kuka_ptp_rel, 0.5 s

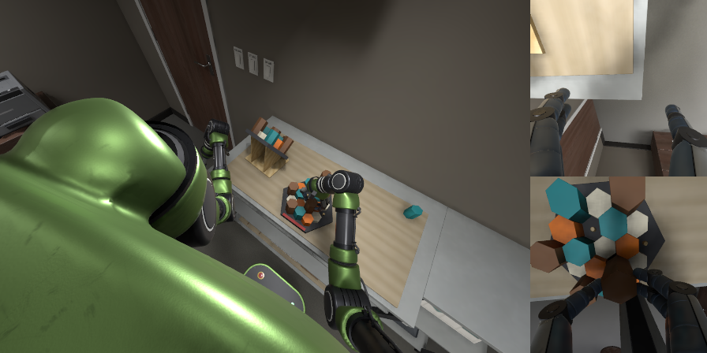R joints -32 16 101 32 -93 131, 468 91 142, -1 -3 -100, 0 -100 3, 38, tips 0 -27 145, 12 28 147, -12 28 146. L joints 45 17 89 -37 -114 -64, 389 622 87, 15 19 -97, -98 18 -11, 126, tips 0 75 145, 12 -74 147, -12 -74 147. Torso joints 717. Base. Camera 89 46 849, 43 34 -84, 62 -78 0

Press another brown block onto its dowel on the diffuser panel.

R: PTP_REL {A1 0.00, A2 -1.22, A3 -2.85, A4 -0.07, A5 3.45, A6 -2.16}
R: GRIP(22.6)
